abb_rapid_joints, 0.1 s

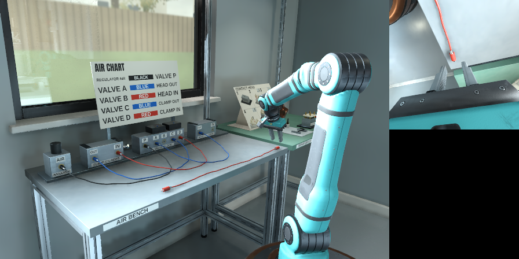R joints 40 -14 126 -24 56 67, 382 -367 61, -4 -41 -91, 100 -9 0, 36. Camera -278 1014 483, 64 -73 -25, -75 -66 1
MoveAbsJ [40.0,-13.8,125.7,-23.8,56.1,66.5], vmax, fine, tool0;
g_MoveTo 35.9;

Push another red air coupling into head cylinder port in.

MoveAbsJ [40.1,-13.4,126.3,-24.0,55.2,66.8], vmax, fine, tool0;
g_MoveTo 18.9;
